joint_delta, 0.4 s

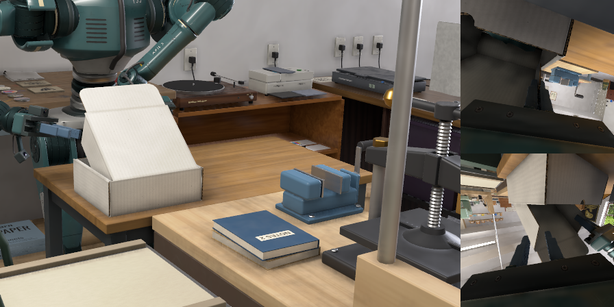R joints 76 88 -125 125 -96 -37 144, 411 -266 144, 84 53 -7, -54 81 -24, 32. L joints 104 -9 -131 111 34 -86 143, 464 -41 130, 90 -2 -44, 0 100 -5, 2. Torso joints 452. Base. Camera 1926 -918 561, -78 57 -27, 58 81 4

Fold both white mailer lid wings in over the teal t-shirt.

R513511516409200458733500 L500502501501500504500501 B500500500
